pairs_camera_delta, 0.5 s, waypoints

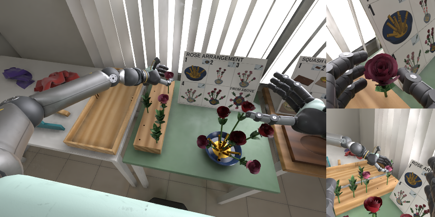R 288 -31 436, -73 -50 47, 67 -67 32, 126, tips 0 -75 145, 23 74 147, 0 74 147, -23 74 147. L 20 -170 798, 69 -17 70, 56 74 -36, 44, tips 0 33 145, 23 -27 147, 0 -30 147, -23 -27 147. Base. Camera 738, 0 -60 -80

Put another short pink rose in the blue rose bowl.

R: position x=+0 y=+0 z=+0 rotation rx=+0.1 ry=+0.0 rz=+0.0 | L: position x=+0 y=+0 z=+0 rotation rx=+0.1 ry=+0.0 rz=+0.0 grip=+1 thumb thumb_x=+0 thumb_y=+1 thumb_z=+0 index index_x=+0 index_y=+9 index_z=+0 middle middle_x=+0 middle_y=+0 middle_z=-1 ring ring_x=+0 ring_y=+9 ring_z=+0 | base forward=+0 left=+0 turn_left=+0.0
